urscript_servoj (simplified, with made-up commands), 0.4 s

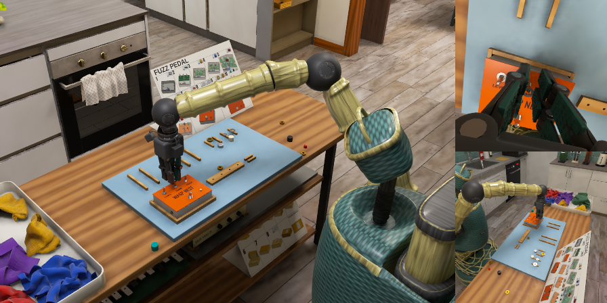R joints 142 -4 58 81 -31 -76 58, 654 250 102, 0 0 -100, 4 -100 0, 15. Torso joints 280. Base. Camera -418 999 1080, 60 -56 -57, -68 -73 0
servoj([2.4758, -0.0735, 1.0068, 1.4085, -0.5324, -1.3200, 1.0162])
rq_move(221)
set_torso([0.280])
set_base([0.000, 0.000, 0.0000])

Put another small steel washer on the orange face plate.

servoj([2.4702, -0.0757, 0.9960, 1.4302, -0.5362, -1.2912, 1.0207])
rq_move(234)
set_base([0.000, 0.000, -0.0005])
